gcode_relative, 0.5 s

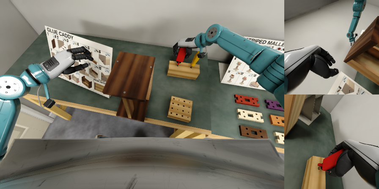R 616 -215 960, 7 0 -100, 66 75 5, 37, tips -4 20 122, 20 68 125, 6 75 126. L 423 207 1125, 63 -42 -65, -32 62 -72, 21, tips 15 -29 124, 21 -64 126, 4 -65 125. Base. Head 0 62. Camera 95 0 1479, 47 0 -88, 0 -100 0

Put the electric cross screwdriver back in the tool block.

T1 G91 G1 X0.0 Y0.0 Z0.0 A0.0 B0.0 C0.0 S48.1
T1 M100 (thumb) 14.6 -6.2 2.3
T1 M100 (index) 0.7 7.8 0.4
T1 M100 (middle) -0.9 3.3 -0.7
T2 G91 G1 X0.0 Y0.0 Z0.0 A0.0 B0.0 C0.0 S21.2
